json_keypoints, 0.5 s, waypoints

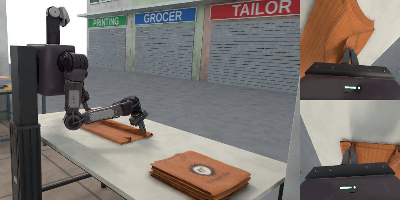R 493 -286 49, 48 3 -88, -88 -6 -48, 4. L 388 225 99, 41 15 -90, 72 55 42, 4. Base. Camera -579 -1485 524, 67 72 -18, 74 -67 5
{"right": {"points": [435.6, -289.2, 154.9, 503.3, -285.1, 55.1, 482.6, -286.4, 43.8]}, "left": {"points": [339.4, 206.7, 207.5, 397.0, 231.3, 104.4, 379.6, 218.2, 94.3]}, "base": [0.0, 0.0, 0.000]}

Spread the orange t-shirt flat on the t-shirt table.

{"right": {"points": [459.6, -286.7, 172.2, 518.5, -283.2, 67.2, 500.3, -284.4, 58.9]}, "left": {"points": [383.3, 198.0, 243.0, 435.8, 236.2, 141.3, 415.6, 224.6, 129.8]}}
